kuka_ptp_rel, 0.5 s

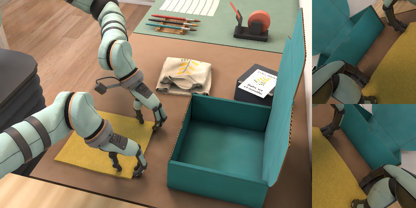R joints 52 40 -59 102 50 -83 85, 517 -97 13, 0 0 -100, 98 17 0, 26, tips 12 20 104, 18 59 105, 4 59 105. L joints 52 34 -57 99 49 -87 85, 516 65 14, 0 0 -100, -98 18 0, 27, tips 12 -19 104, 18 -59 105, 4 -59 105. Torso joints 246. Base. Camera 732 -590 642, -22 74 -63, 96 29 0

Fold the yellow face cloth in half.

R: PTP_REL {A1 -0.52, A2 0.32, A3 0.03, A4 1.05, A5 -0.18, A6 -0.55, A7 0.56}
R: GRIP(12.1)
R: SET_thumb({thumb_x -0.2, thumb_y 5.4, thumb_z 0.1})
R: SET_index({index_x 0.0, index_y -6.4, index_z 0.1})
R: SET_middle({middle_x 0.0, middle_y -7.3, middle_z 0.1})
L: PTP_REL {A1 -0.61, A2 0.40, A3 0.01, A4 1.31, A5 -0.12, A6 -0.72, A7 0.66}
L: GRIP(10.9)
L: SET_thumb({thumb_x 0.1, thumb_y -4.0, thumb_z 0.1})
L: SET_index({index_x 0.0, index_y 6.2, index_z 0.1})
L: SET_middle({middle_x 0.0, middle_y 7.3, middle_z 0.1})
